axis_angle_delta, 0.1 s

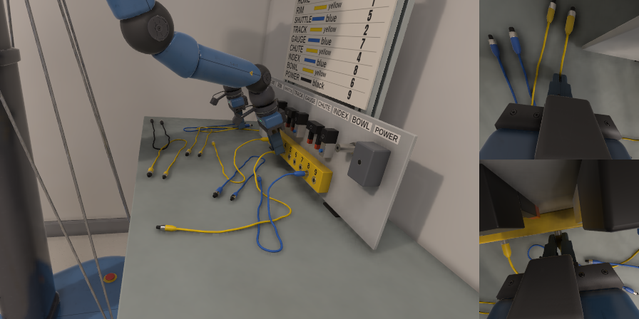R 603 -16 70, 43 0 -90, 0 -100 0, 13. L 588 340 36, 34 0 -94, -1 -100 0, 3. Base. Camera 241 -778 362, 28 88 -38, 96 -26 12

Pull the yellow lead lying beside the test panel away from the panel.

right position: -0.2 0.0 0.1; rotation: 0.05 1.00 0.08 0.1; gripper: 0.0
left position: -3.8 -0.3 0.2; rotation: -0.02 -1.00 0.02 0.1; gripper: 0.0
base: 0.0 0.0 0.0
